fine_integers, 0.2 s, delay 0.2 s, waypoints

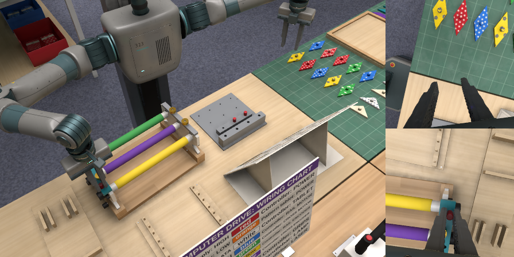R 596 -410 1023, 1 0 -100, 15 -99 0, 13. L 396 499 1059, 0 0 -100, 87 50 0, 45. Base. Camera 1224 -378 1902, -58 28 -76, 49 87 -6
59632,-40977,102338,31292,2391,157,1258,39571,49944,105934,-15749,-27179,35,4530,0,0,0

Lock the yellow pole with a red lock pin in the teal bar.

59623,-41010,101535,31322,2400,6,93,39716,49830,105964,-15874,-27193,116,4530,-3,25,5
